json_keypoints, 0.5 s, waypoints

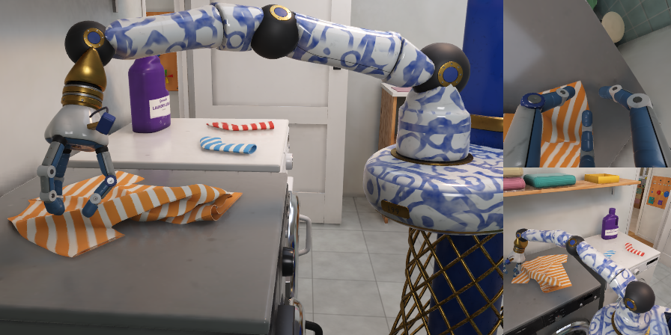R 744 -173 924, 34 27 -90, 86 -47 18, 42, tips 0 -29 147, 25 15 146, -25 14 146. Camera 963 535 1181, -60 -75 -28, -78 63 -1
{"arm": {"points": [703.4, -205.5, 1031.9, 717.2, -158.4, 918.1, 770.7, -187.4, 929.4], "thumb": [0.0, -29.2, 146.7], "index": [24.9, 14.5, 146.4], "middle": [-25.0, 14.5, 146.5]}}

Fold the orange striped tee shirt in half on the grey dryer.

{"arm": {"points": [716.2, -202.3, 1022.4, 732.5, -158.8, 907.5, 785.2, -188.9, 920.3], "thumb": [0.0, -29.4, 146.8], "index": [25.1, 14.7, 146.5], "middle": [-25.2, 14.7, 146.6]}}
